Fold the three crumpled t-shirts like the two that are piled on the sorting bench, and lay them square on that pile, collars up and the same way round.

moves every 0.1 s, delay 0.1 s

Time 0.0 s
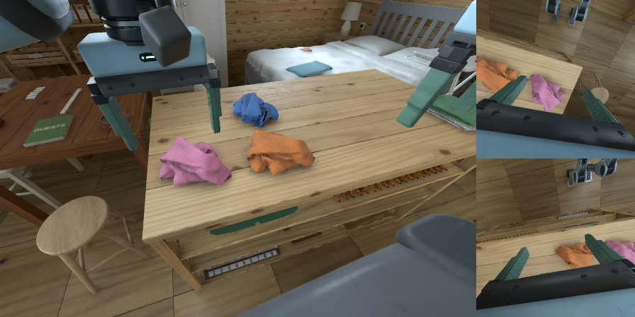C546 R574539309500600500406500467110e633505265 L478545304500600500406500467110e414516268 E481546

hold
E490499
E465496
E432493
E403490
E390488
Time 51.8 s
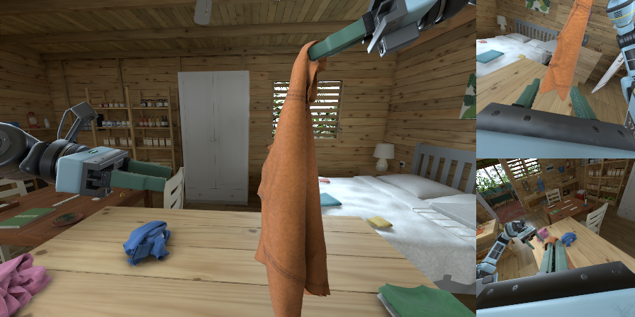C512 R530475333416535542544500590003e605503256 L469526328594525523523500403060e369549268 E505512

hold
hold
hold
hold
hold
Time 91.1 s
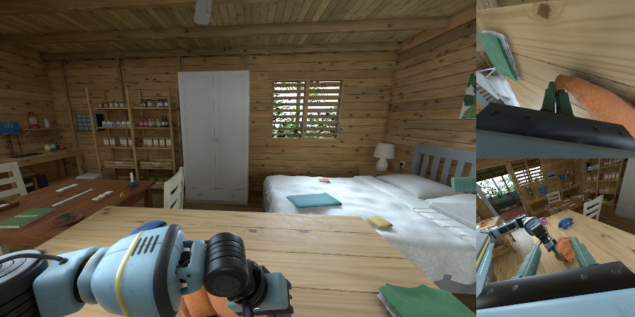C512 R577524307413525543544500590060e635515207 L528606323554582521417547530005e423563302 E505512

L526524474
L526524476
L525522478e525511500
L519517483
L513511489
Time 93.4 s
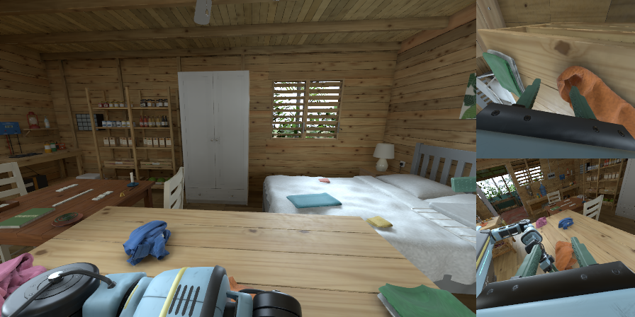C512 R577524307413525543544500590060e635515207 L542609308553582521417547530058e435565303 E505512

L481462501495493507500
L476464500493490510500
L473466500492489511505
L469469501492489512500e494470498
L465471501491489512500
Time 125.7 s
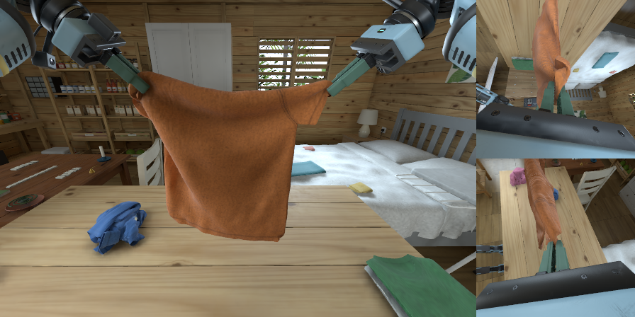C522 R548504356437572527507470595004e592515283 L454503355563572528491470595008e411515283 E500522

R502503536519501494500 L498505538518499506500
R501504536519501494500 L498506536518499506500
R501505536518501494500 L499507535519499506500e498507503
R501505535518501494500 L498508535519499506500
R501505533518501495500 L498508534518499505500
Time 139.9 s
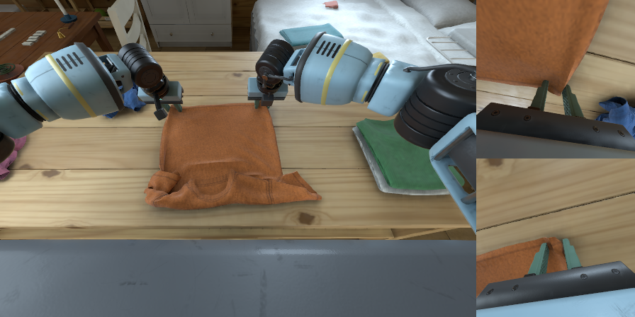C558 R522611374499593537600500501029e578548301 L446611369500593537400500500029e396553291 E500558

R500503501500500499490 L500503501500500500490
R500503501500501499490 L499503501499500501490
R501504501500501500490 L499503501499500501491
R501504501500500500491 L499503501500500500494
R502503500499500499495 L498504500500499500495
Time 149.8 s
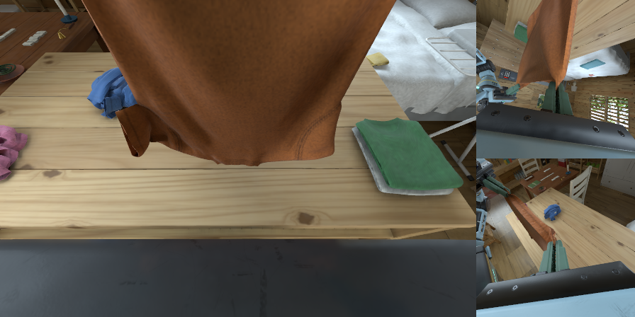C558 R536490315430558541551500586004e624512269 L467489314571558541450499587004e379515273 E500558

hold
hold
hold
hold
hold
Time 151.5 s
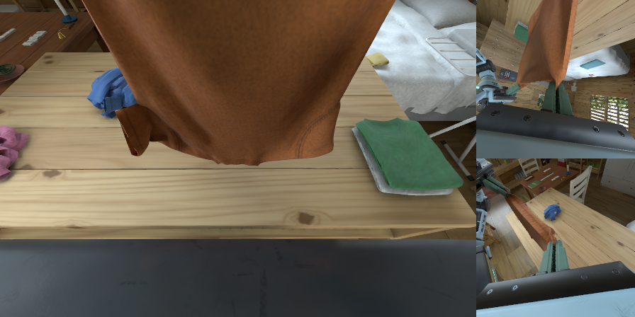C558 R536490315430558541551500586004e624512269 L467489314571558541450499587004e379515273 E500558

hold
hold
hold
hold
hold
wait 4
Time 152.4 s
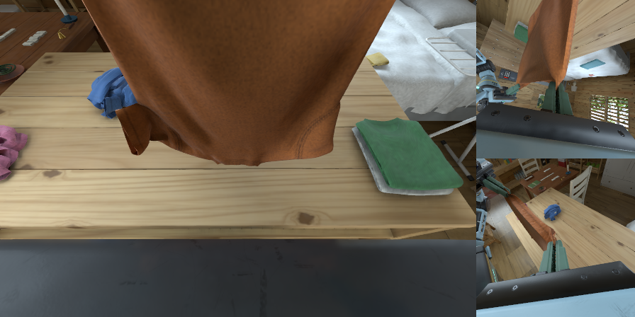C558 R536490315430558541551500586004e624512269 L467489314571558541450499587004e379515273 E500558

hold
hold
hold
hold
R504500492501497501500 L503500492500503499500
R508501483501493502500 L507500483500507498500
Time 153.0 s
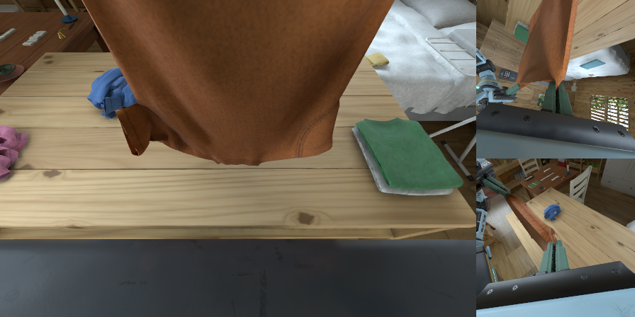C558 R536490314430558541550500586004e625513269 L467489314571557541450499587004e379515273 E500558

R511503476501489503500 L510502474501511498500
R513505472501485503500 L511505469501514497500
R512508469501483504500 L510510468501516496500
R510511469501483504500e516519484 L509513470501516496500e492516497
R506517472501486502500 L506520473501514498500
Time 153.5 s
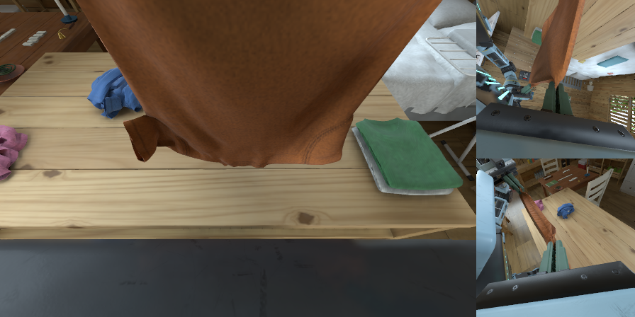C558 R542493300418552524529500596004e633522262 L472492299582552525471500596004e376521273 E500558

R501524476500491500500 L502528477500509500500
R497533487500497498500 L497535487499503502500
R493539499499503496500 L491539499499497504500
R484537512499506496500 L483536511499494504500
R477531522499508496500 L476531520499492504500e483514477
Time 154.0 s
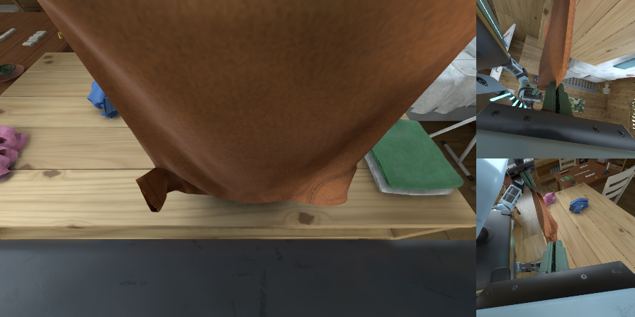C558 R541508293418554519522500598004e637529257 L471509293582554519478500598004e369531266 E500558

R475529528499510496500e490497518 L475529527499490504500
R477528530498512496500 L480528530499489504500e492508487
R482528531498513495500e488494517 L484528532498487505500
R487531532497515494500 L485530534497485506500e499508500
R491525533498516495500 L486526533498484506500
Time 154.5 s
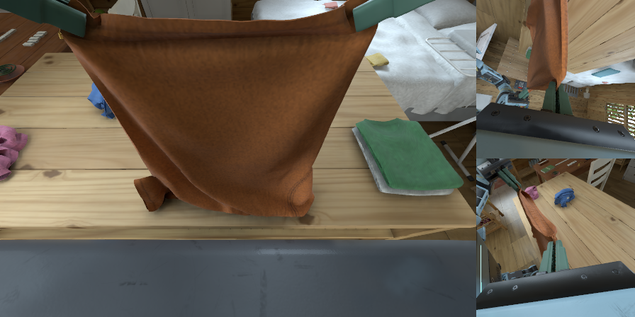C558 R529523308428562532541501591004e631526266 L460524308572561532459500591004e365534260 E500558

R494525533498516495500 L489529533497484506500
R499528536498515495500 L494532535497485505500
R503529539497515496500 L497531536497486504500
R503530538497515497500 L499530535497486503500
R502529535497514497500 L500529533497486503500
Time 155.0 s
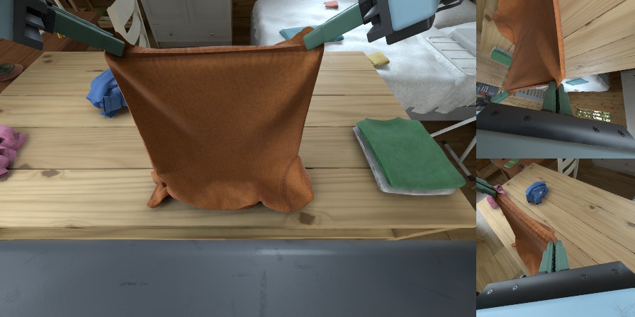C558 R527538327444569546564501577004e625527275 L456540326556569546436501577004e368538265 E500558

R502528535497514496500 L500528534497486503500
R503528536497514497500 L501527535497486503500
R503528536497514497500 L501527536497487503500e516503520
R504528535497514497500e483503515 L502526536498487503500
R504528535498514497500 L501527535498486503500
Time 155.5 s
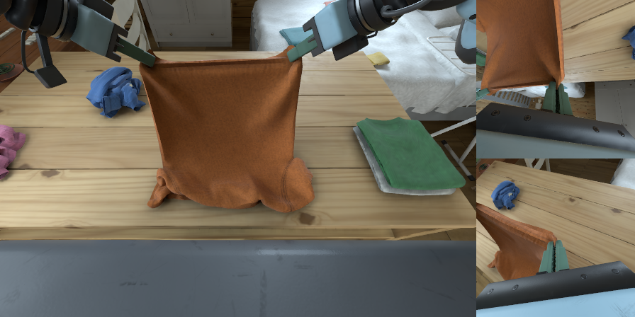C558 R528554346460575553581501559004e616530283 L457555345539575553419501559004e376540276 E500558

R504529535498513498500 L502529533497486503500
R505529535497513498500 L503529534497487502500
R506529536497513498500 L504529534498488501500
R506529535498513499500 L503529533498488501500
R505530534498513499500 L503529533498487501500e525507517
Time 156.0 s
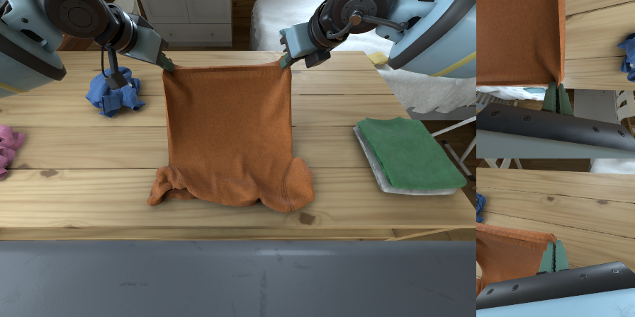C558 R531569365476579557592500538004e606535291 L458570363523579557407500538004e388545286 E500558

R504530532498513499500 L501531532497487501500
R503532531497513499500 L500534532497488501500
R503535530498512499500 L499536530498489501500
R503533531499510499500 L500533529500490501500
R502534529500509500500 L500533528500491500500
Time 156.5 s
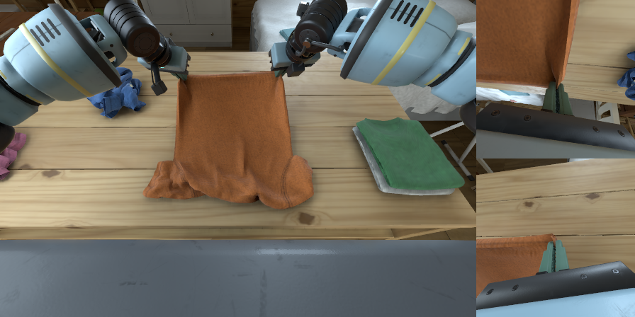C558 R532588382490582557599500517004e592543298 L459589380509582557401500517004e402552294 E500558

R501533528501508500500 L500535528500491500500e528511510
R500533526501508500500 L499535526500492500500
R501532524500507500500 L499532524501493500500
R501527518500506500500 L498526518501494500500
R500519512501505500500 L499519512500496500500
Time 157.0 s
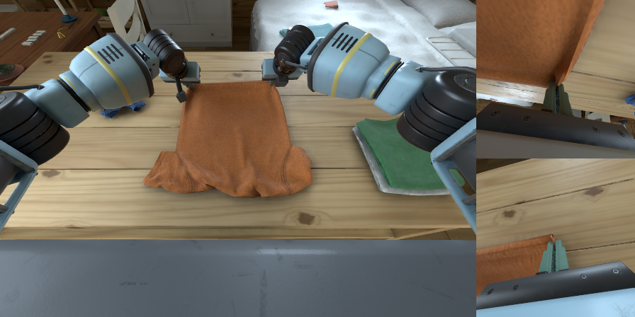C558 R532605395498582557600500504004e576552301 L459607394501582557400500503004e416558298 E500558

R500509506 L499509506500498500500
hold
hold
hold
hold
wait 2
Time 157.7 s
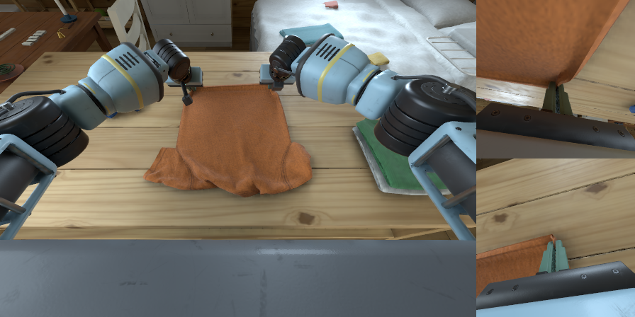C558 R532609398499582558600500500004e573553301 L458610396500582558400500500004e419559299 E500558

R500500501500500500537 L500500501500500500536
hold
L500500500
hold
R500500499
hold
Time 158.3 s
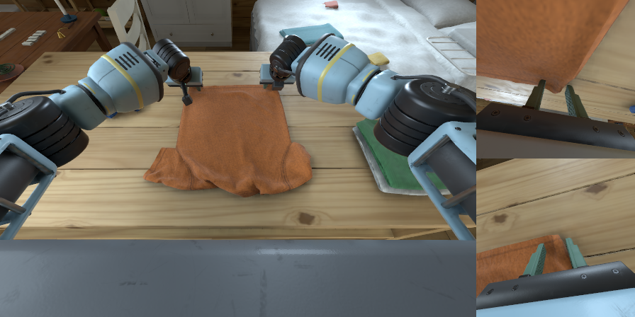C558 R532609398499582558600500500041e573553301 L458610396500582558400500500040e419559299 E500558

hold
hold
R500492499 L500492499
R500482496 L500483498
R500472493500499499500 L500473495
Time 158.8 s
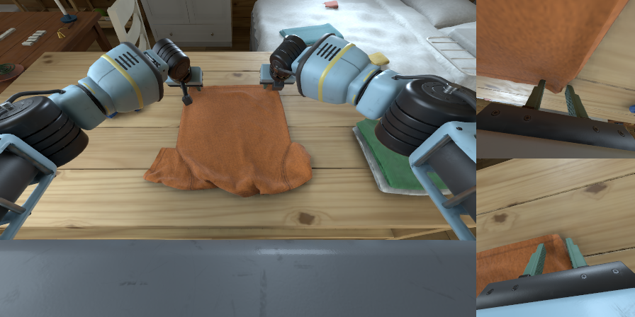C558 R532607397499582558600500500041e575552301 L458608396500582558400500500040e418558299 E500558

R499470489499497499504 L501469490499503501505
R500473483496492499500 L501472484497509501500e482484497
R501479477494486498503 L501478478495514502500
R503483471494483497500 L502483471494516503500
R504486465493483497500 L503486466493517503500
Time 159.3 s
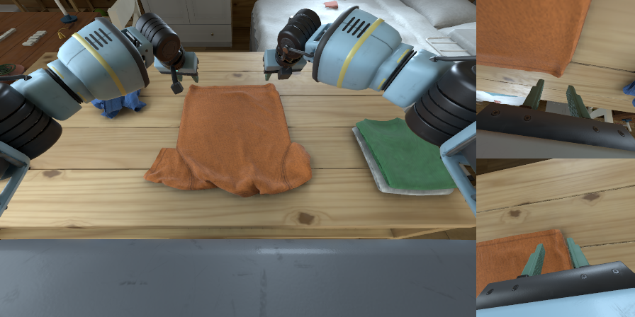C558 R532594389494585553599498515044e587545299 L459595388506584553401498515045e408552297 E500558

R503487460493483498500e531488490 L502486462493517502500
R502488457493483498503 L501488459493517502500
R502490454493483497500 L501490455493517503505
R502492453493483497503 L503492454493517503504e478493489
R502494453493483498500 L504495454493518502500
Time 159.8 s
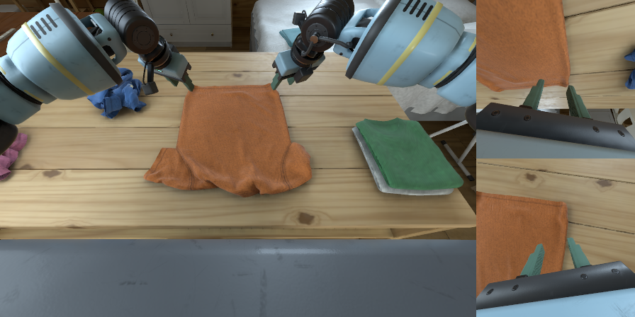C558 R534587366484591539589496545048e603540293 L460588366516590540411496545050e395549291 E500558

R502496454492483498500 L503497454493517502500
R501497457493483497500 L503498456493517503500
R501501460493482497500 L503500459493517503500
R501503462494482496500e510496493 L504502463494517504500
R501504464495483494505 L504503465495517506504
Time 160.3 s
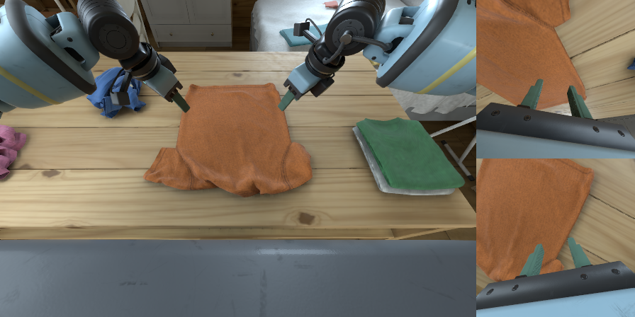C558 R535585343479595522570499571048e611539288 L461586343521595523429498571049e388548286 E500558

R499504464497483494500 L504504465496517506500
R499507464497483494500 L503506465497517506497e496497497
R500508464496483493497 L502508465497517507500
R501510465496484493500 L502510466497517507500
R501513466497483494500 L503512466496517506500
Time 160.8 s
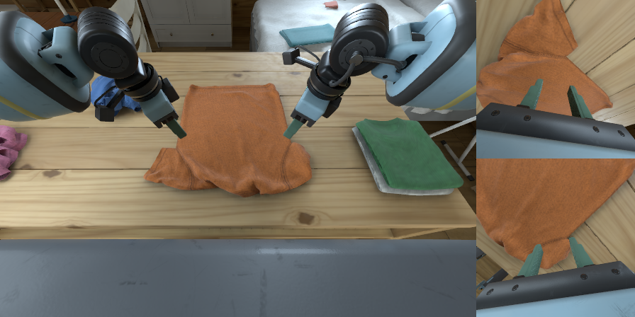C558 R535589324485598511544497590050e613539286 L463590324515598512455496589050e386547285 E500558

R502514467497483494500 L503513467497517506500
R501516469497483493500 L504515467497517507500
R500518470497484493500e496502503 L505517468497516507500
R500518472497485494500 L504518471497515506500
R501517475497486495500 L503517475497514505500
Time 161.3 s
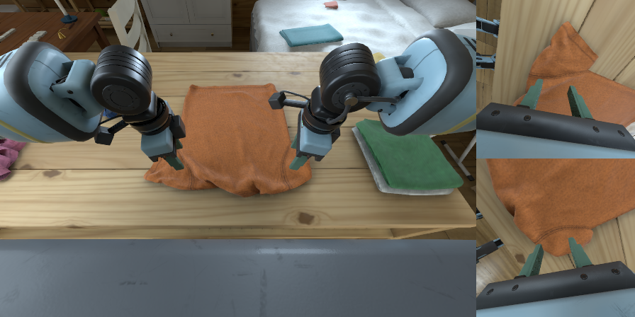C558 R535598307495600503515498599050e613541287 L465598307505600504485497599050e388551286 E500558

R500514481498489496500 L503514481498511504500
R499509487499493497500 L503511487499507503500
R499505493499496499500 L501507493499504502500
L500502498
hold
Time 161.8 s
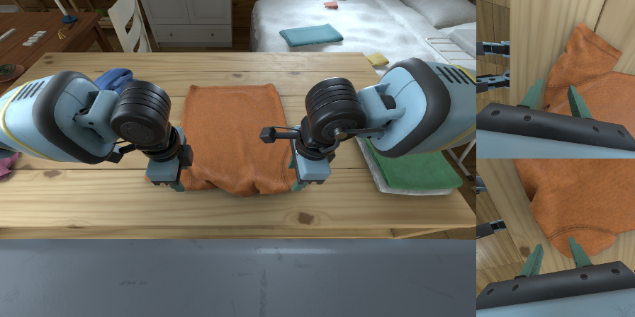C558 R535603299500600500500500600050e611543288 L466604299499600500500500600050e390553287 E500558

hold
R499505499 L500505500e499499500
R499511498 L500511499
R498514497 L499515498
R498514497 L499515498
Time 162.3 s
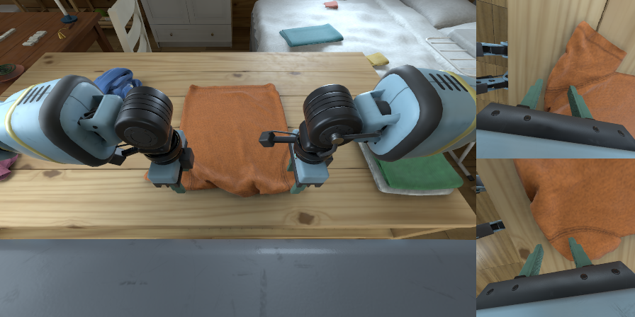C558 R535607298500600499500501600050e611545288 L466608299499600500500500600050e390554287 E500558

R497514497 L500514499
R497513497 L501513499
R499508498 L501508500
R500503499 L500503500
hold
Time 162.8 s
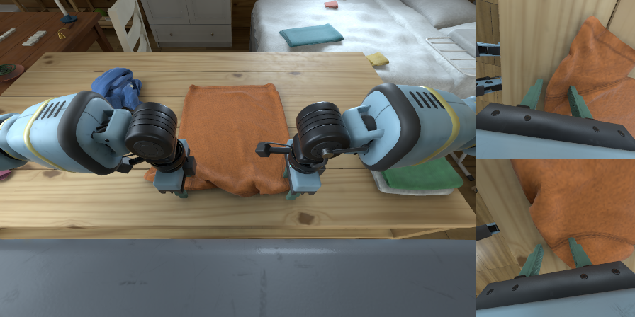C558 R534612297500600499500501600050e610548288 L466613299499600500500500600050e390557286 E500558

hold
L500501500
R500501500 L500502500
R500502500
R500503500
R500502500500500500475 L500502500500500500475
hold
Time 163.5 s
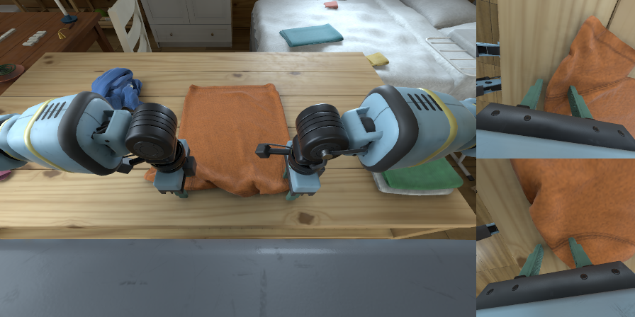C558 R534613297500600499500501600048e610549288 L466613299499600501500499600049e390557286 E500558

hold
L499502499499500500500
R500501500
R500502500
R500503500
L500503499
